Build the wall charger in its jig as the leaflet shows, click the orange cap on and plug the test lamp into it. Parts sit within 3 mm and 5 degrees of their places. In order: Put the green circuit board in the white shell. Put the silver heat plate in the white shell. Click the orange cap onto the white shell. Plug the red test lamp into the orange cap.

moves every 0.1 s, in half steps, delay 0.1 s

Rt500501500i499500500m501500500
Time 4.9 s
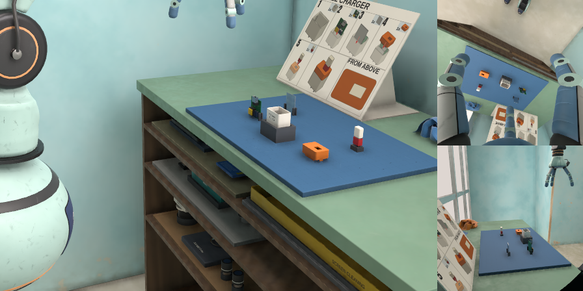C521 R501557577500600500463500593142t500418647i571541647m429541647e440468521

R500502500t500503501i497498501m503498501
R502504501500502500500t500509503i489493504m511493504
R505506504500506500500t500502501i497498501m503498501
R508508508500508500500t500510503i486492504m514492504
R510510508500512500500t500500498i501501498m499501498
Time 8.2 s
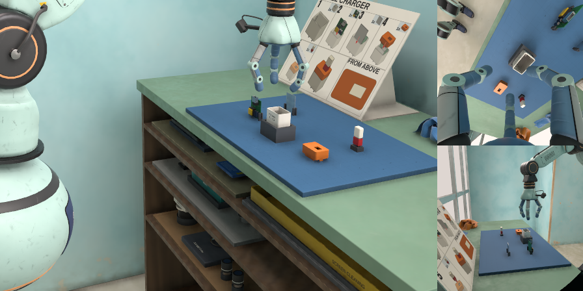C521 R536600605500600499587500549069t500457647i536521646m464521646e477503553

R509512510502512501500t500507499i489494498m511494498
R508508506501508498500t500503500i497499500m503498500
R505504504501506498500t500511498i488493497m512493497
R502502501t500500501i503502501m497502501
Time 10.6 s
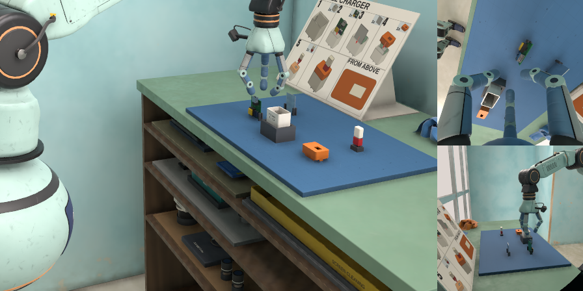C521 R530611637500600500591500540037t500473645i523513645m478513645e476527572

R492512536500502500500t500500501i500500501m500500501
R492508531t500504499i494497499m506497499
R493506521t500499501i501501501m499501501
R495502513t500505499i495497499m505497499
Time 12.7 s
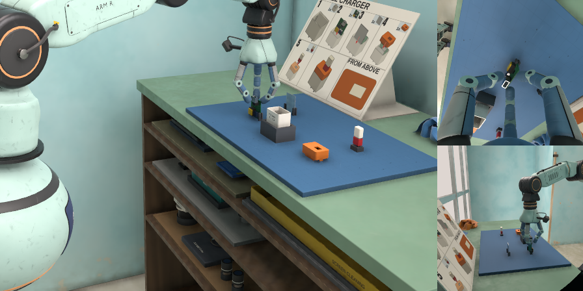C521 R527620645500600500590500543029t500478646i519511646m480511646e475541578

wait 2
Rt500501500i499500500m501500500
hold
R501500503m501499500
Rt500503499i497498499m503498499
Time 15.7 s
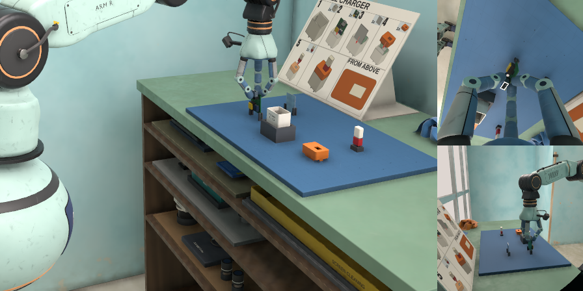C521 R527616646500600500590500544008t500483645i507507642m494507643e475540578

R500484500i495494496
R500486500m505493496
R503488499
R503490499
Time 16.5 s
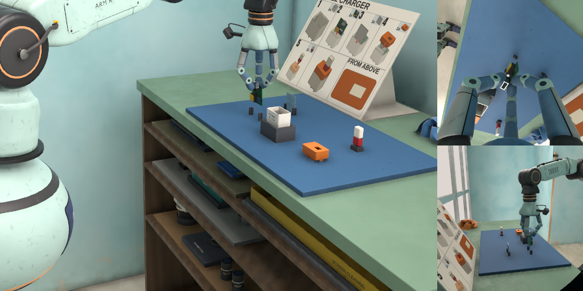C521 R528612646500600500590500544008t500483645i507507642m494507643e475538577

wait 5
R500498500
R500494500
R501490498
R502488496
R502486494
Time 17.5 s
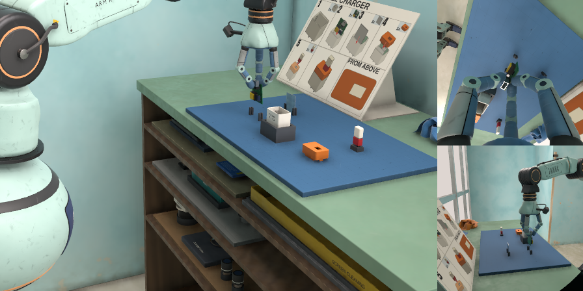C521 R528610645500600500590500544008t500483645i507507642m494507643e475537577

R501482492501500503500
R503480486
R507478483
R509478478499500502500
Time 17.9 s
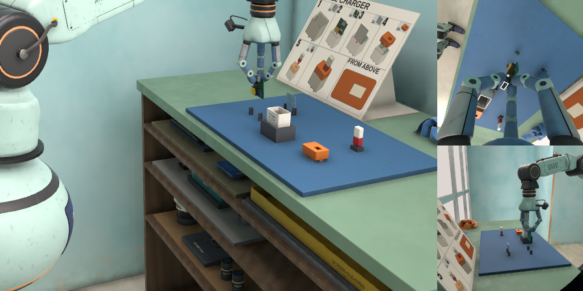C521 R529605643499600500590501544008t500483645i507507642m494507643e475532575

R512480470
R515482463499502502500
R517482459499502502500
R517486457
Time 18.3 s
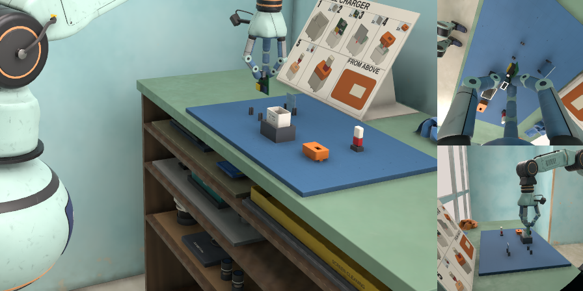C521 R532601635498600500590502543008t500483645i507507642m494507643e477525570

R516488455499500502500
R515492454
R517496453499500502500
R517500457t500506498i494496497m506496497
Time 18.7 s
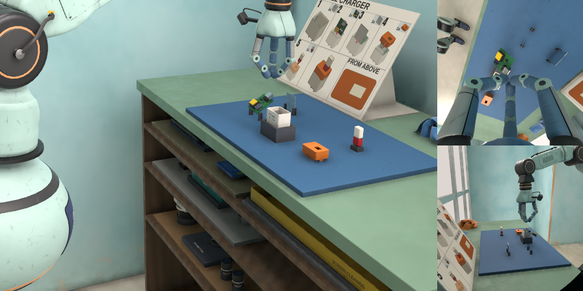C521 R535600625497600500590503543000t500490642i507503641m494503641e478517564

R517502459499500502500t500503500i495498499m505498498
R515502463499500502500t500493504i506504504m494504504
R514504467499500502500t500493504i508506505m491506505
R508504480i507505504m492505504
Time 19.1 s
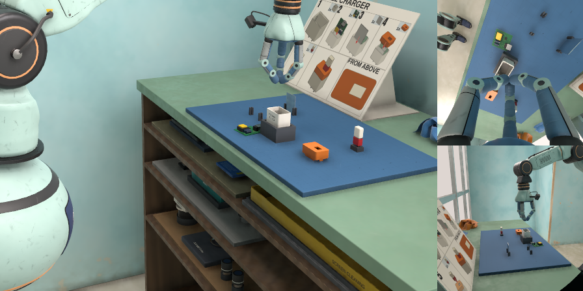C521 R539600617495600500590504543008t500486645i510505644m491505644e480514560

R504502491
hold
hold
Rt500499500i501501500m499501500
R500500500500502500500t500498500i502501500m498501500
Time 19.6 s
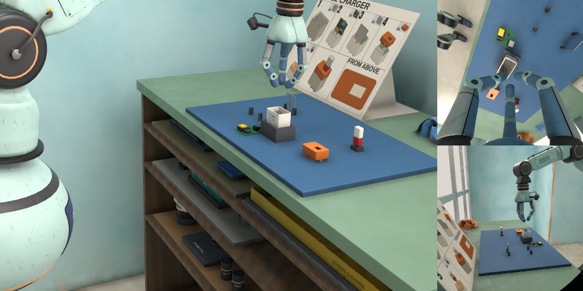C521 R539601615495600500590504543017t500484647i514508646m486508646e480514559

R497500501500504500500
R497500501500506500500t500498500i502501500m498501500
R497500501500508500500
R497500501500510500500t500498500i502501500m498501500
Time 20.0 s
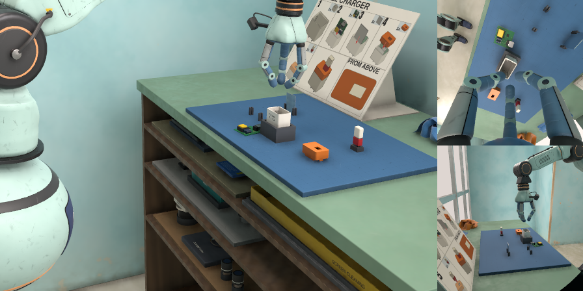C521 R539601615495600500592505539021t500481647i516509646m484509646e480513559

R496500500500512500500
R493500501500514500500t500498500i502501500m498501500
R493500501500514500500i501501500
R493500501500516500500t500498500i501501500m498501500
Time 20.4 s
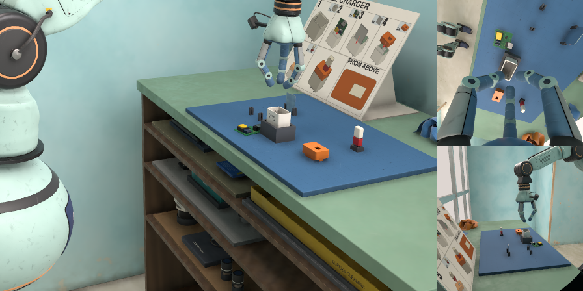C521 R537601616495600500596505529025t500479647i518510646m482510646e480512559

R495500502500518500500i501501500
R495500502498520499500t500498500i502501500
R493500501498522499500
R492500503500522500500t500498500i502501500m498501500
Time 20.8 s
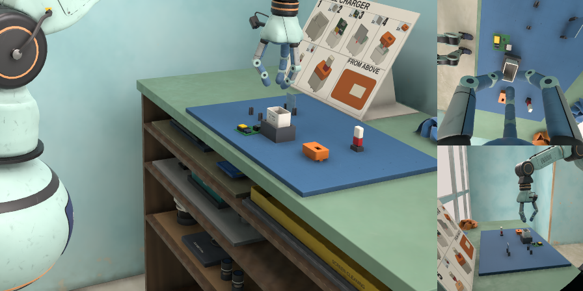C521 R536601616496600500599504514029t500477647i519511646m481511646e479511559

R492502503500522500500t500499500
R492502503500526500500t500498500m498501500
R492502503500526500500t500499500i501501500
R490502503500526500500t500498500i502501500m499501500
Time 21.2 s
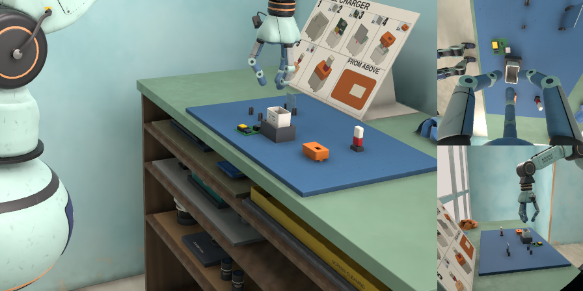C521 R534601617496600501600504495032t500476647i521512646m479512646e478510559

R490500503500528500500m499501500
R492500503498530499500t500498500m498501500
R491502501497530501500t500499500
R489502500499530502500t500498500i501501500m498501500
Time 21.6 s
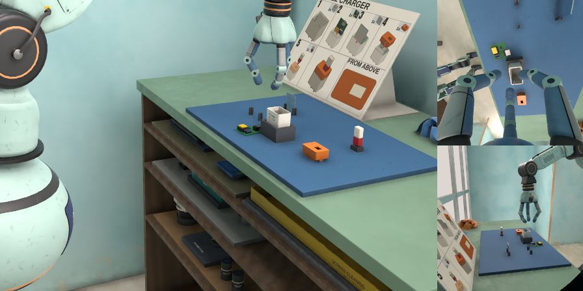C521 R532601617496600501596504473036t500474647i522513647m478513646e477509559

R490502503500532500500t500499500
R490502503500534500500t500498500i502501500
R490504503500534500500t500499500m499501500
R492504503498532499500t500498500i502501500m498501500
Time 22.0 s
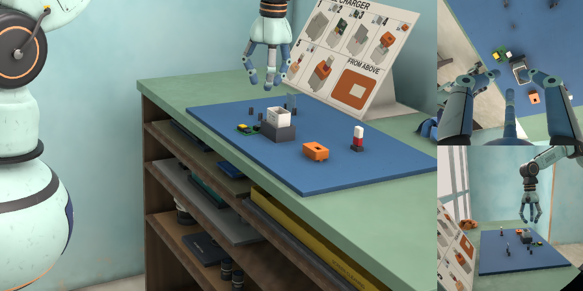C521 R530602618496600502586504449039t500472647i524514647m476514647e476507559

R492504503498534499500t500499500
R490504503500534500500t500498500i502501500
R491502501500534500500t500499500
R493502501498536499500t500498500i502501500m499501500
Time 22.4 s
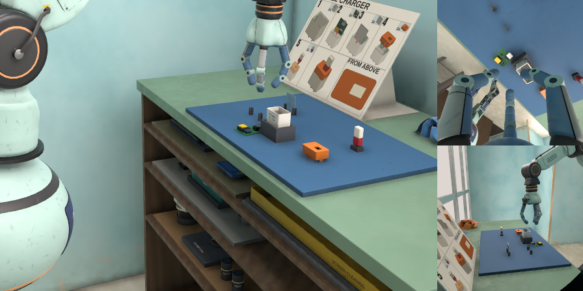C521 R528603618497600502570504429043t500470647i526515647m475515647e475506559

R493504501498536499500
R492506503500536500500t500498500m498501500
R492506503500536500500
R495506502500536500500t500498500i501501500m498501500
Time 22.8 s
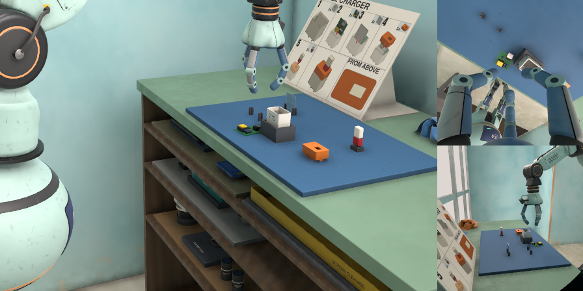C521 R527604619497600502548503412046t500468647i527515647m473515647e474506560

R495506502500534500500t500499500
R495506502498534499500t500498500i502501500m498501500
R493506501498536499500t500499500
R493506501500536500500t500498500i502501500
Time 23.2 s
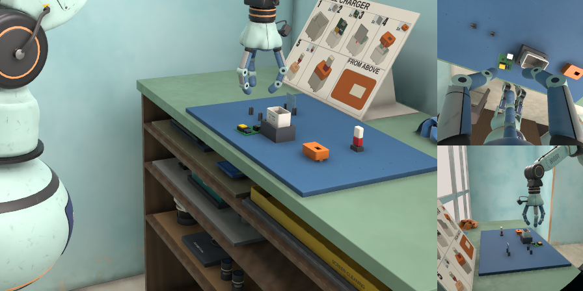C521 R525605619498600502522502402050t500467647i528516647m471516647e473506560

R493506501500534500500t500499500m499501500
R493506501499534502500t500498500i502501500m498501500
R495508502497534501500t500499500
R496510500498534499500t500498500i502501500m498501500
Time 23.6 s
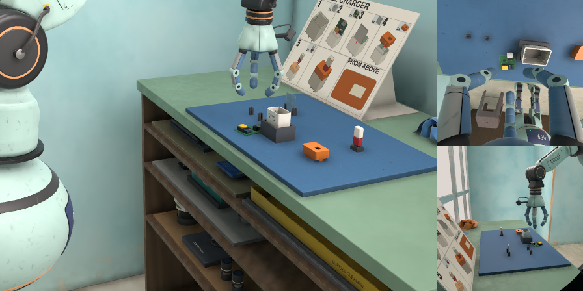C521 R524607620498600502495501400054t500465647i530517647m470517647e473506560

R498508499500534500500t500499500
R498506499500532500500t500498500
R498508499498532499500i501501500m499501500
R497508501498530499500t500498500i502501500m498501500
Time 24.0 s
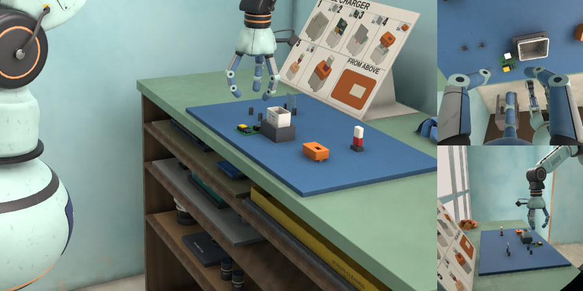C521 R524608619499600501470501405057t500463647i531518647m468518647e473506561

R497508501500530500500
R498506499500530500500t500498500i502501500
R498506499500528500500t500499500
R498508499500524500500t500498500m499501500
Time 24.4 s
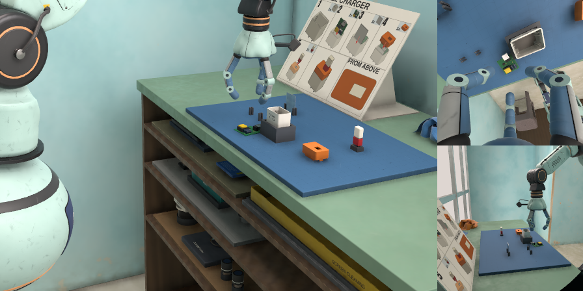C521 R523610619499600501449501414061t500461647i533519647m467519647e473506561

R500506500500514500500t500499500i501501500
Rm499501500
hold
hold
R500498500500488500500
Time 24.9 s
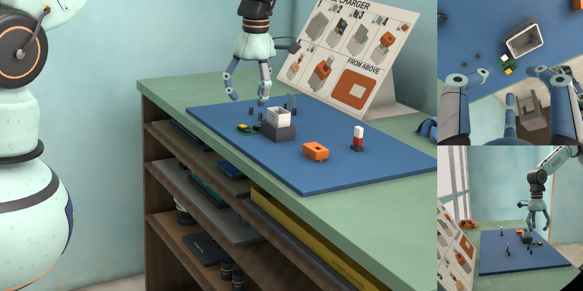C521 R523611619499600501444501417063t500460647i534520647m466520647e473507561

R500498500500472500500t500499500i501500500m499500500
R500500500500452500500
R500500500500434500500m499501500
R500500500500418500500
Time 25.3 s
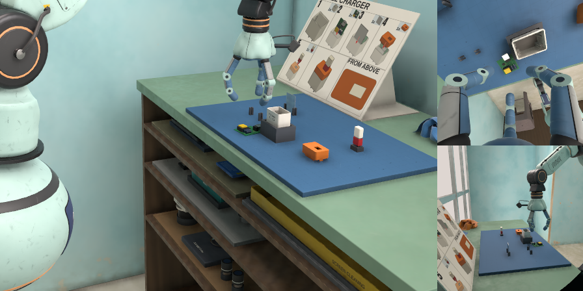C521 R523611619499600501469501405064t500460647i535520647m465520647e473507561

R500500500500406500500t500499500i501501500m499501500
R500500500501402498500
R500500500503400499500
R500500500500398500500
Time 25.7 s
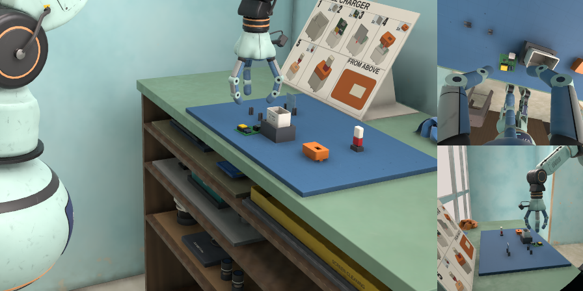C521 R523610620499600501540501408066t500459647i535521647m465521647e473507561

R500500500500400500500t500499500m499500500
R500500500501400498500i501500500
R502500501501398498500
R502500501500398500500
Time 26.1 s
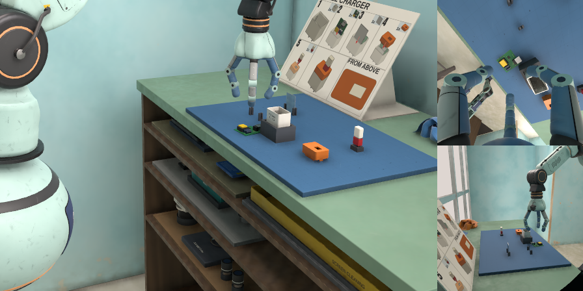C521 R523610620500600500592500462067t500458647i536521647m464521647e473507561

R500502500500398500500t500499500i501501500m499501500
R500502500501398498500
R500500500501400498500
R500498500500400500500
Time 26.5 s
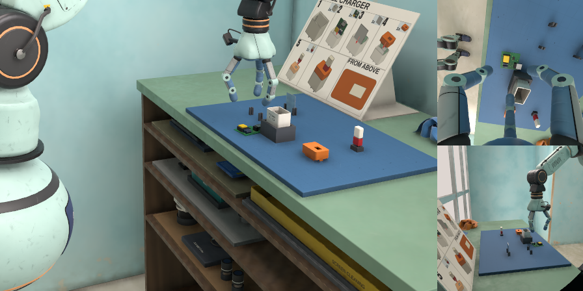C521 R523611620500600501593500538069t500458647i537521647m464521647e473507561

R501498498500398500500t500499500i501500500m499500500
R499500497501400498500
R498500499501398498500i501501500m499501500
R499500502501398498500
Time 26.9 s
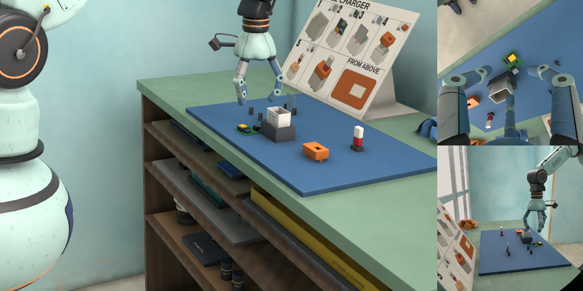C521 R523611619500600501540499592070t500457647i537521647m463521647e473506561

R500500500500398500500t500499500i501501500m499501500
R500500500500398500500
R502500501501398498500
R502500501501400498500m499500500
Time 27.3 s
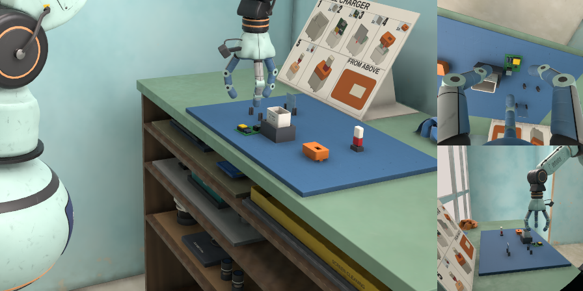C521 R523610619500600502464498593072t500456647i538522647m462522647e473506561

R500500500501398498500t500499500i501500500
R500500500501398498500
R500500500501400498500t500499500m499501500
R500500500501402498500
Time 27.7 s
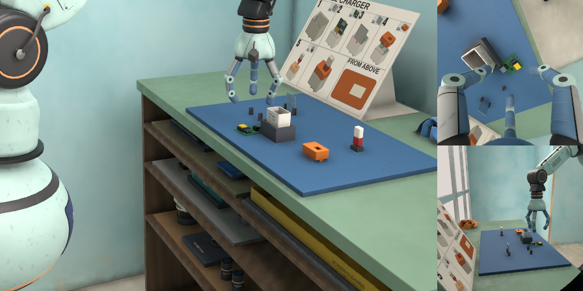C521 R523610619500600502409499541073t500455647i538522647m462522647e473506561

R499502502501402498500t500499500i501501500
R499502502500412500500
R500502500500426500500t500499500i501501500m499500500
R501500498501446498500
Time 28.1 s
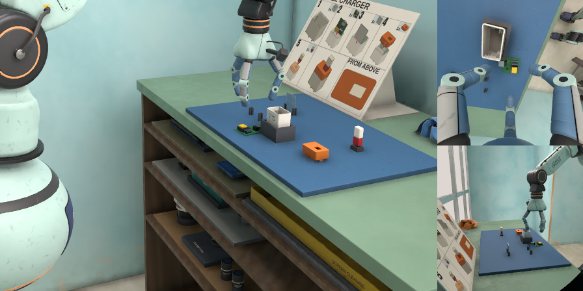C521 R523611620499600502404499472074t500455647i539523647m461523647e473507561

R499500497501464498500
R498500499500482500500
hold
hold
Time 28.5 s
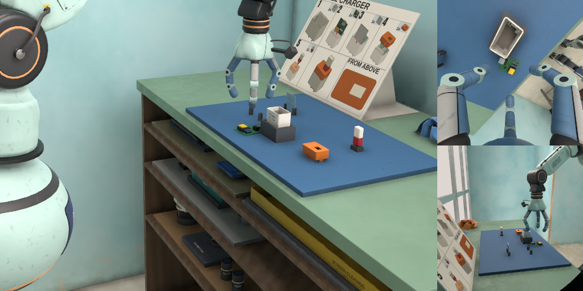C521 R523611619499600502413500451075t500454647i539523647m461523647e473507561

hold
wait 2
R502502501
R499506502
R499510502
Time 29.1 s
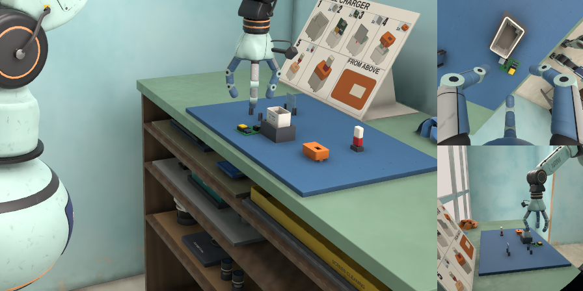C521 R523611620499600502413500451075t500454647i539523647m461523647e473507561

R499514502
R499518502498500499500
R499522502
R500522500
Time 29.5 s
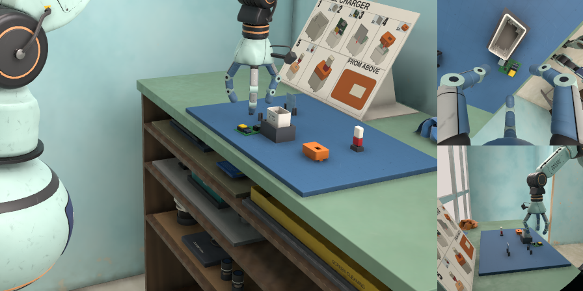C521 R523615620499600501413500451075t500454647i539523647m461523647e474509563

R498522499
R498524499
R497528501499500497500
R498526499
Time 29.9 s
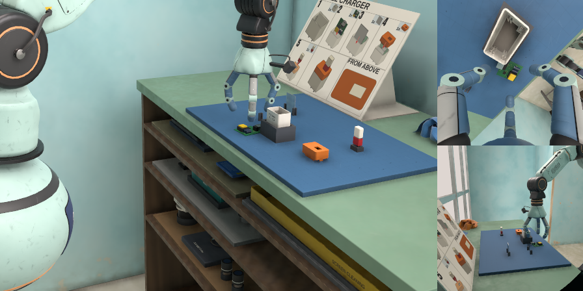C521 R523621620500600501413500451075t500454647i539523647m461523647e475512564

R498524499
R500524500
R502522501
R502518501
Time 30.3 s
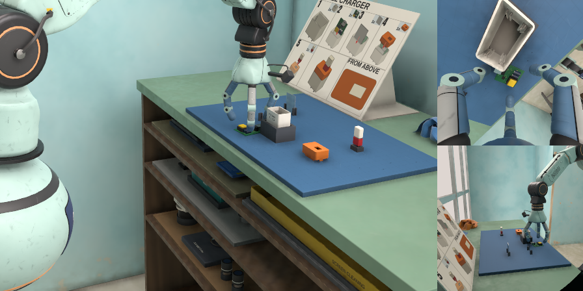C521 R523626620500600500413500451075t500454647i539523647m461523647e476515565

R500516500
R499514502
R499510502
R500506500
